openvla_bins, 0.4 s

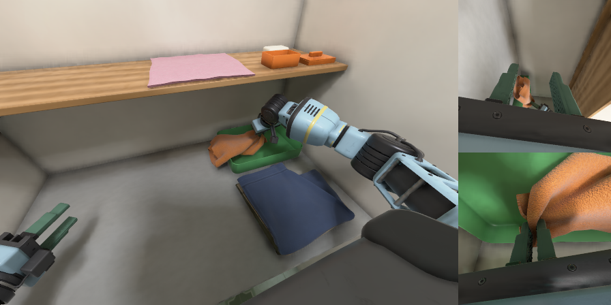R 145 -89 744, -4 28 96, -92 36 -14, 8. L -390 151 389, 8 -57 82, 21 -79 -57, 46. Base. Head -22 42. Camera 1326, 0 -74 -67

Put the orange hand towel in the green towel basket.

143 129 137 120 136 123 11 128 128 128 128 128 128 106 128 128 128 128 128
